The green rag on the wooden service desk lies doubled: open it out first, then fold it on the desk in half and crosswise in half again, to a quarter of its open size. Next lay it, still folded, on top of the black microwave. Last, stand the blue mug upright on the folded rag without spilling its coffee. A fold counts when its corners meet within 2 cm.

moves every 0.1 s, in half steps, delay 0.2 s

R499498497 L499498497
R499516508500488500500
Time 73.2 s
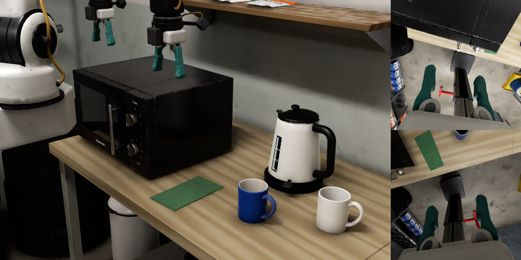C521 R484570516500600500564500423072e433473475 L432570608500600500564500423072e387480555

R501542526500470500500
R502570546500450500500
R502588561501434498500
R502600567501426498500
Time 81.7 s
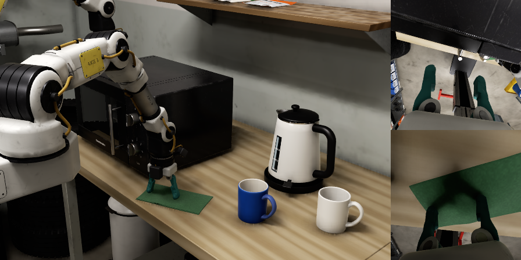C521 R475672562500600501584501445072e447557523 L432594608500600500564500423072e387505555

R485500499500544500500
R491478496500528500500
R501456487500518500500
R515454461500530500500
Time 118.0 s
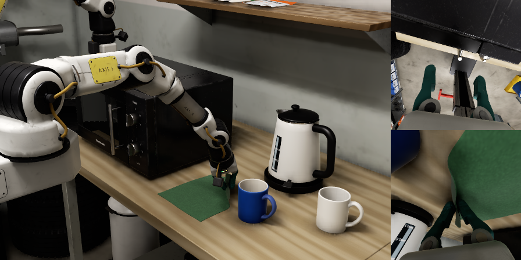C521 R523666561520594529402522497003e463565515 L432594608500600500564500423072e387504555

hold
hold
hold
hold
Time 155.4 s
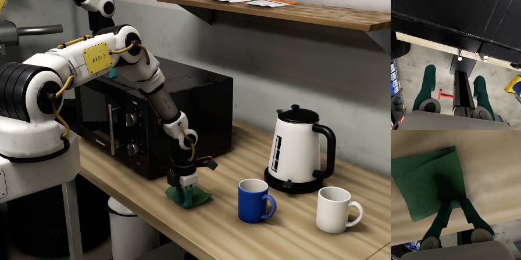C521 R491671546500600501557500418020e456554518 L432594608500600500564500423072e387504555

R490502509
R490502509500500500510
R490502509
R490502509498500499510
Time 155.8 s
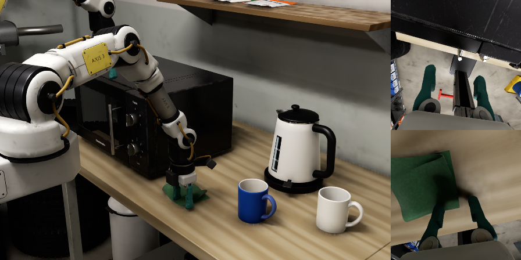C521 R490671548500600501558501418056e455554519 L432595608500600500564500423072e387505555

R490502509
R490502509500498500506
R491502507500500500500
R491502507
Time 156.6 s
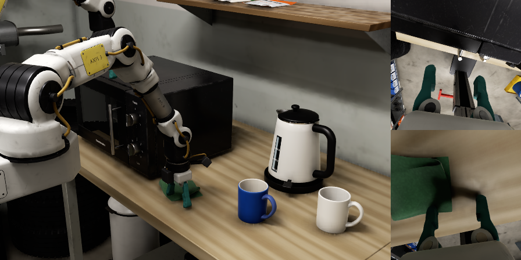C521 R487672552500600501557501418072e452556520 L432594608500600500564500423072e387505555

hold
R499482497498500499500
R501462498496504499491
R506448500498526499500
R509448504497548501482
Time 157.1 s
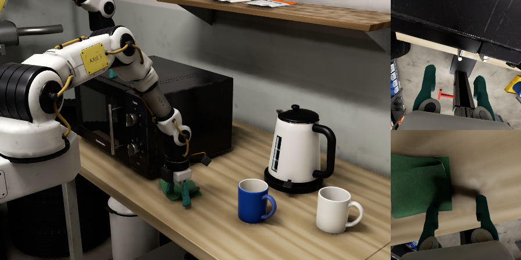C521 R487668552500600500557500418072e451553520 L432595608500600500564500423072e387505555

R513454505499560502500e478486507
R512464507500558500479e480494507
R509476504500546500500
R506484502500532500500
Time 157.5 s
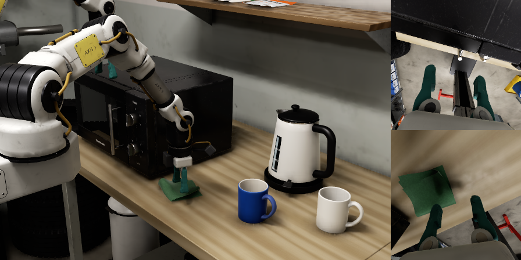C521 R489659554500600500524500403050e448549521 L432594608500600500564500423072e387504555

R503490499500516500500
hold
hold
R501498498500500500500
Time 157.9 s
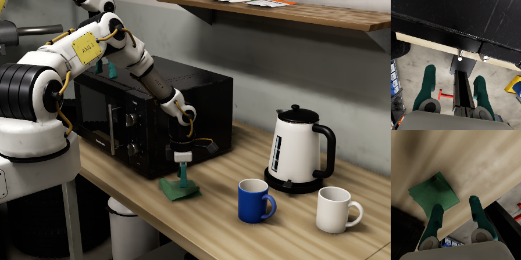C521 R490658554500600499510499400050e447548521 L432595608500600500564500423072e387504555

hold
hold
R473504513494484498512
R448510529489466496522
R436516538487458495500
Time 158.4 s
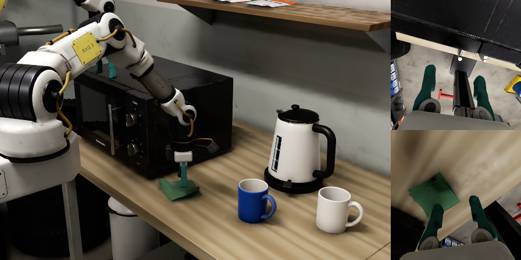C521 R490658554500600499510499401050e446549522 L432595608500600500564500423072e387504555

R445516532489462496500
R466522521493476497500
R490526509
R504524501500498500500
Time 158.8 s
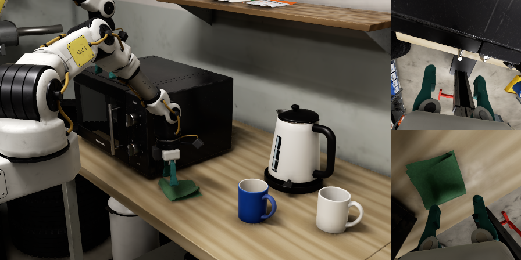C521 R479661561504600491535490407072e438554525 L432595608500600500564500423072e387504555

R507520498
R504516500
R504516500
R504514500
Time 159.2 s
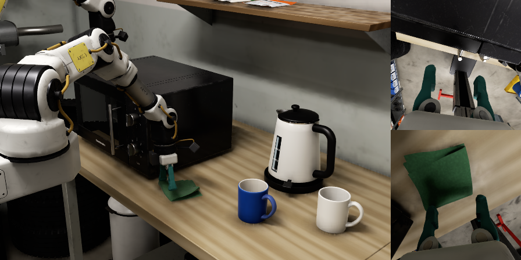C521 R480666562504599490537489408072e439559526 L432595608500600500564500423072e387504555

R504516500
R506514500
R505514498
R503506499
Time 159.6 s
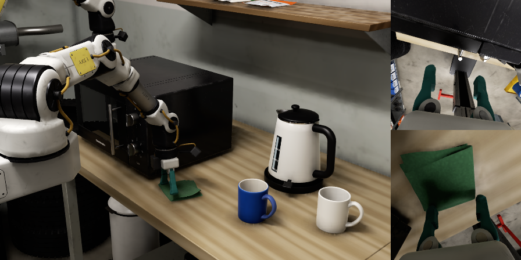C521 R480669563504599490537489408072e441563525 L432595608500600500564500423072e387504555

R501502498
hold
hold
hold
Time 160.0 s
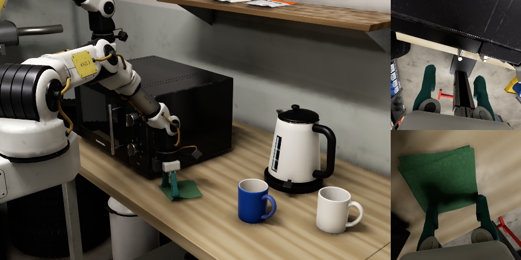C521 R481671563504599491537490408072e441564525 L432594608500600500564500423072e387504555

R500478496
R501458496500506500490
R508448501504528501500
R516450502510550502481
R523460502512562502500
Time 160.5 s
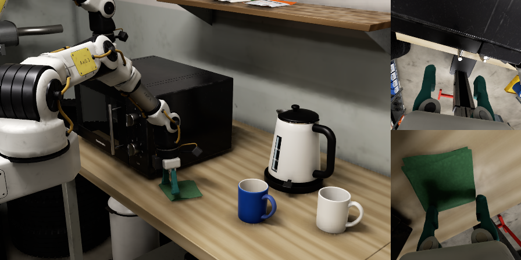C521 R482666563504600491534490407072e441559525 L432595608500600500564500423072e387505555

R523470502512560502483
R516482502508544501500
R511488500506528500500
R504492500504514501500
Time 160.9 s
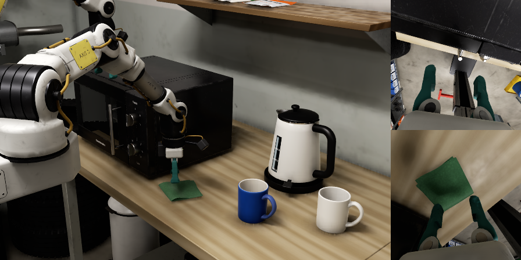C521 R486659564500600498496498400050e443554524 L432595608500600500564500423072e387505555

hold
hold
hold
R505512508501522498492
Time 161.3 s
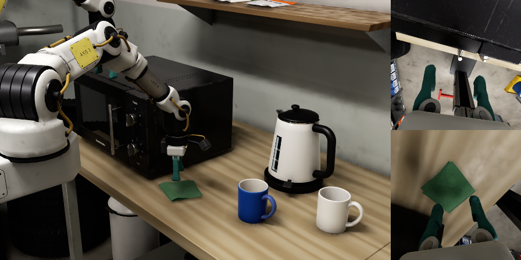C521 R487658565500600500486500401050e443553524 L432595608500600500564500423072e387504555

R511526517501540498490
R511536517501542498500
R506536511500530500500
R503536503
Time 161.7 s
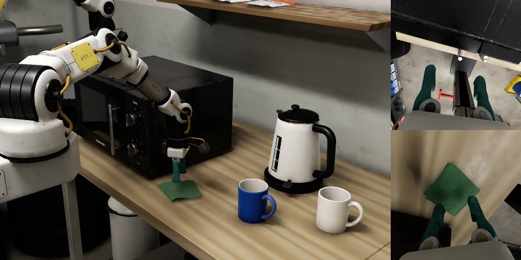C521 R488662567500600499467500406040e444560524 L432595608500600500564500423072e387504555

R503534499503506499500
R501530498
R499526497502498501500
R497516492500480500500
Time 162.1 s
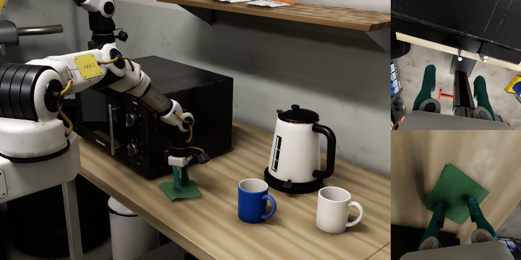C521 R489669568500600500460500408040e446568524 L432595608500600500564500423072e387504555

R495506485500462500500e496498500
R491502477500444500500
R490502475500432500500
R489504472500426500500
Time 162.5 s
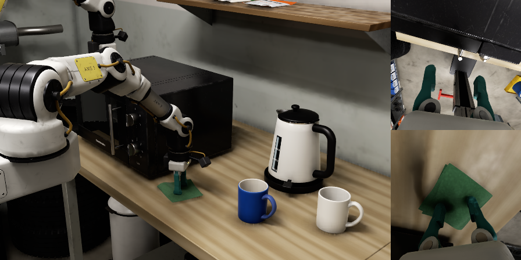C521 R488671566500600500482500402040e446568524 L432595608500600500564500423072e387504555

R489502472500424500500
R489502472500424500500
R489504472498424499500
R489504472498424499500
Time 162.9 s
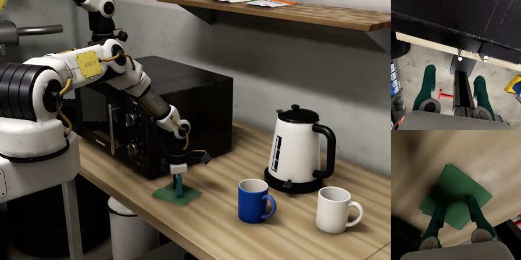C521 R486671562500600500532500405040e447562523 L432595608500600500564500423072e387505555

R488502470498424499500
R488504470499422502500
R489504472499424502500
R489502472499424502500
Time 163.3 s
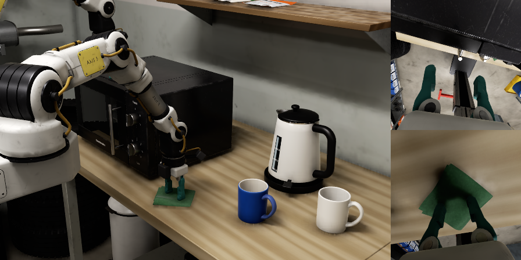C521 R484671557501600500575499434040e450557522 L432595608500600500564500423072e387505555

R489504472498424499500
R487504472498422499500
R487504472499424502500
R487504472499424502500
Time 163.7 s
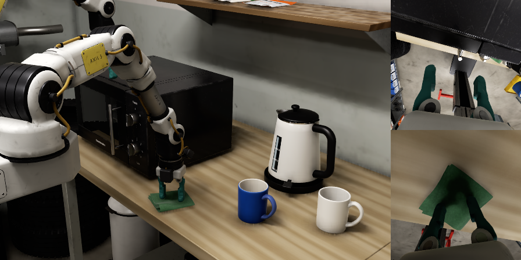C521 R482671553501600500598499479040e453553520 L432595608500600500564500423072e387505555

R489504472499424502500
R489504472498424499500
R489504472498426499500
R488504476500434500500
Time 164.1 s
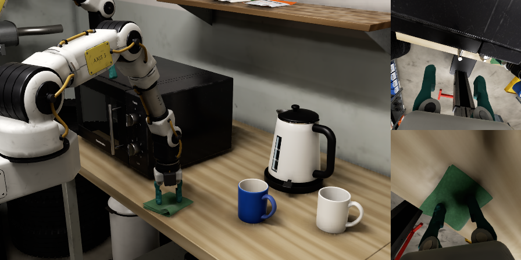C521 R480671548501600500595499531040e457550517 L432595608500600500564500423072e387505555

R489504479499448502500
R493504485499468502500
hold
hold
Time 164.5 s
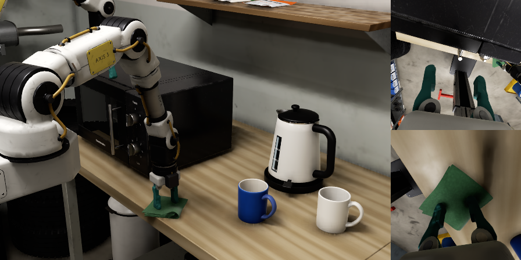C521 R478671545500600501578499562040e460548515 L432594608500600500564500423072e387505555

hold
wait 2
R495504492
R490504488497498501500
R488504487
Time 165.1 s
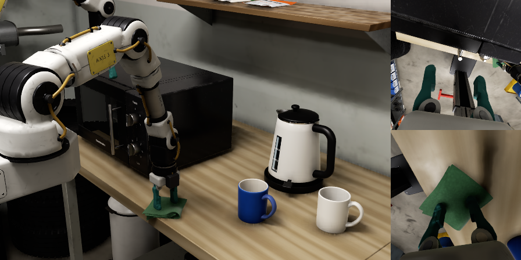C521 R478671545500600501578499563040e460548515 L432595608500600500564500423072e387505555

R489504489
R493504491
R494500493
R496478494500500500500
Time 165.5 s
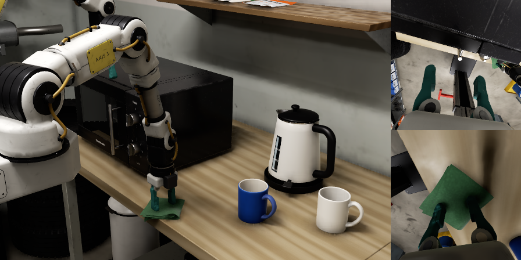C521 R477671544500600500577500564040e459548515 L432594608500600500564500423072e387505555

R498456495501500496500
R502450494511500487500
R503462493519500477503
R497478490523500472500
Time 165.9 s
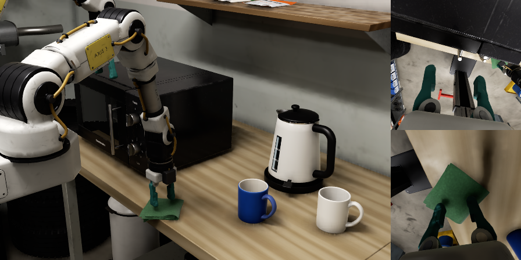C521 R477665543504600502577496563040e457541514 L432595608500600500564500423072e387504555

R494490489524500471507
R485496488524500471500
R480498486524500471511e428510532
R476500484525500469500e426520532
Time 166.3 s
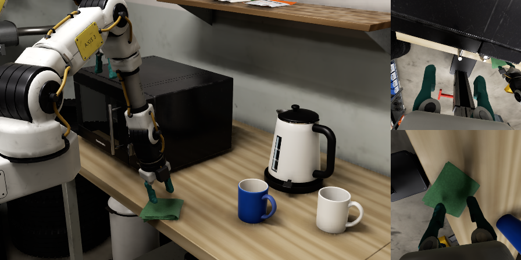C521 R476662541522596518574471561047e446537518 L432594608500600500564500423072e387505555

R477500483525500469505e422530530
R475500482525500469500e425538527
R475500482525500469505e429544524
R476500480525500469500
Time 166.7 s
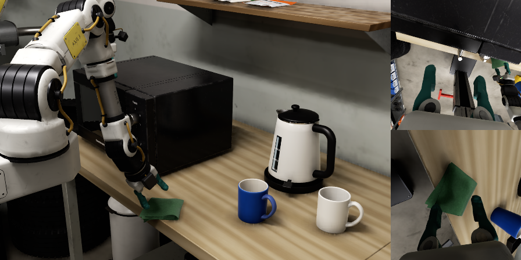C521 R471662538541585534565447554057e432541524 L432595608500600500564500423072e387505555

R475502482524500471505
R473510481524500471500
R474520479521500472500
R477536481516500480500
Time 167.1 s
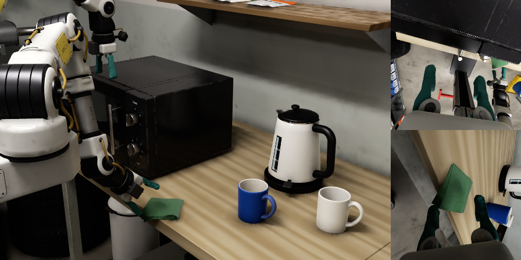C521 R466662535557568546553427543067e420552527 L432595608500600500564500423072e388504555

R484544485508500490500
R491534490
hold
hold
